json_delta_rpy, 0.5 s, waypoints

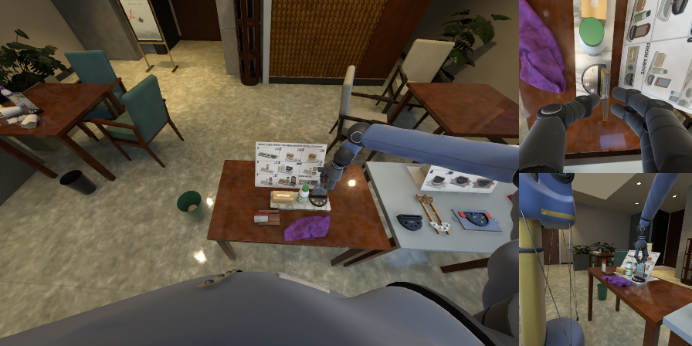R 677 -320 948, 11 0 -99, 99 2 11, 18, tips 0 -20 176, 15 20 178, -15 21 178. Base. Camera 131 -3 1742, 59 5 -80, 8 -100 -1

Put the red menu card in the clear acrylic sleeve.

{"arm": {"position": {"x": -28.3, "y": 51.2, "z": 38.7}, "rotation": {"roll": -0.1, "pitch": 0.5, "yaw": 28.0}, "grip": 0.11, "thumb": {"thumb_x": 0.0, "thumb_y": -0.7, "thumb_z": -0.1}, "index": {"index_x": 0.0, "index_y": -1.4, "index_z": -0.3}, "middle": {"middle_x": 0.0, "middle_y": -1.4, "middle_z": -0.3}}}
